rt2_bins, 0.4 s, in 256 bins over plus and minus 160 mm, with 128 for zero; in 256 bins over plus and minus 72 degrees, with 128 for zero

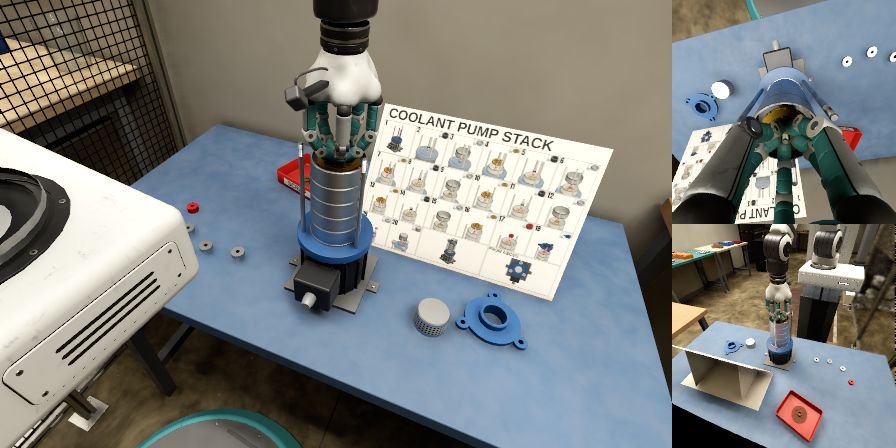R 459 -90 293, 0 -1 -100, 86 51 0, 13, tips 0 -12 146, 14 -4 146, 10 13 146, -8 11 146, -12 -3 146. Base. Camera 34 -304 584, 66 33 -68, 48 -88 3

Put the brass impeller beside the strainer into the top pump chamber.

0 128 128 120 128 128 128 254 128 128 128 128 128 128 128 128 128 128 128 128 128 128 128 128 128 128
